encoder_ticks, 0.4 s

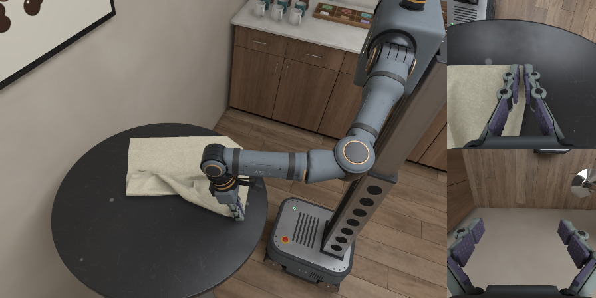R joints 3 144 112 142 -75 13, 402 -336 1417, 0 0 -100, 0 100 0, 106. L joints 2 67 74 66 -106 -4, 331 586 1101, -34 -7 -94, -20 98 0, 7. Torso joints 942. Camera 223 1088 1908, 22 -65 -73, -93 -38 5
2085,3681,3326,3665,1190,2201,106,2074,2814,2885,2803,840,2007,7,942

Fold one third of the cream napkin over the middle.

2085,3682,3326,3666,1191,2201,106,2074,2830,2871,2857,840,2011,7,942
